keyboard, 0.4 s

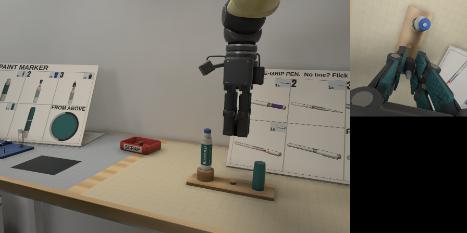R 136 127 592, 0 100 0, 35 0 94, 18. Camera 269, 0 18 98, 100 -2 0

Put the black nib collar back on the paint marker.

> r8 q8 x18
